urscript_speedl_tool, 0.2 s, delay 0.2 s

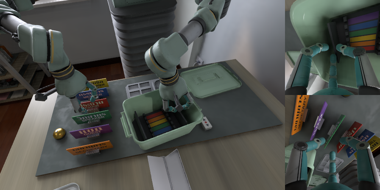R -245 409 314, 0 100 0, -18 -1 98, 44, tips 0 -30 146, 26 15 147, -26 15 147. L 107 456 320, 29 96 -1, -78 23 -59, 25, tips 0 20 146, 17 -10 146, -20 -9 147. Base. Camera 554, -5 76 64, 100 7 0

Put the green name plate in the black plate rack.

speedl(in_tool([0.000, 0.000, 0.000, 0.00, 0.00, 0.00]), a=5) # right
rq_move(177) # right
set_thumb([0.000, 0.000, 0.000]) # right
set_index([0.000, 0.000, 0.000]) # right
set_middle([0.000, 0.000, 0.000]) # right
speedl(in_tool([0.011, -0.023, -0.088, 0.00, 0.00, 0.00]), a=5) # left
rq_move(213) # left
set_thumb([0.000, 0.000, 0.000]) # left
set_index([0.000, 0.000, 0.000]) # left
set_middle([0.000, 0.000, 0.000]) # left
set_base([0.000, 0.000, 0.00])
